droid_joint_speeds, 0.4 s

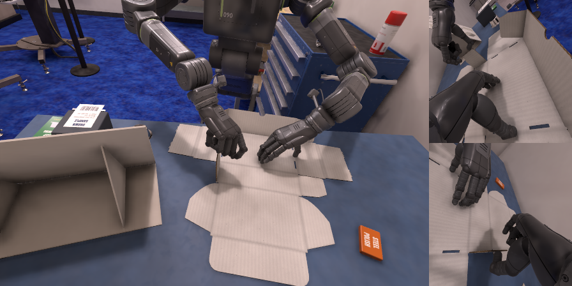R joints 84 11 -98 64 86 -32 -15, 607 69 71, 24 3 -97, 40 91 13, 25, tips 17 20 105, 16 77 108, 6 43 75, -10 40 66, -21 39 59. L joints 44 45 -42 85 86 -68 -52, 498 232 15, 3 -2 -100, -33 94 -3, 96, tips 16 10 122, 21 -106 124, 4 -107 125, -13 -107 122, -28 -104 102. Torso joints 300. Base. Camera 1017 108 503, -72 -11 -69, -23 97 8

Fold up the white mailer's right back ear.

[-0.04, -0.25, 0.00, -0.20, -0.10, 0.00, 0.11, 0.70, 0.000, -0.006, 0.002, 0.000, 0.000, 0.000, 0.000, 0.000, 0.000, 0.000, 0.000, 0.000, 0.000, 0.000, 0.000, 0.00, 0.00, 0.00, 0.00, 0.00, 0.00, 0.00, 0.10, 0.000, 0.000, 0.000, 0.000, 0.000, 0.000, 0.000, 0.000, 0.000, 0.000, 0.000, 0.000, 0.000, 0.000, 0.000, 0.000, 0.000, 0.000, 0.000]
